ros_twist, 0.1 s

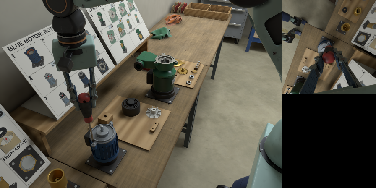R 565 205 320, 1 0 -100, 66 75 1, 31. Camera 167 527 719, 43 -67 -61, -84 -54 -1

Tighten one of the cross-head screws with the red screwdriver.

twist: {linear: {x: -0.008, y: -0.006, z: -0.002}, angular: {x: -0.06, y: -0.07, z: 2.26}}
gripper: {position: 0.000}
